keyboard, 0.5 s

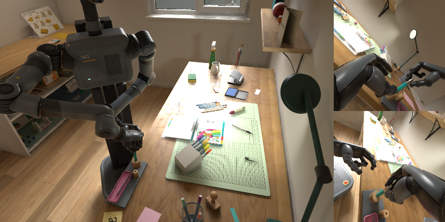R -188 733 716, 0 100 -1, 82 1 57, 0, tips 15 36 122, 25 60 125, 6 45 121, -13 40 59. L -211 770 820, 21 0 -98, -98 1 -21, 40, tips 17 -18 124, 26 -75 124, 6 -75 124, -13 -40 66. Base. Camera 863, -3 59 81, 100 5 0

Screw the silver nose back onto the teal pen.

R> d1 w1 e38 thumb 1 2 0 middle 0 -1 0 ring 0 1 -2
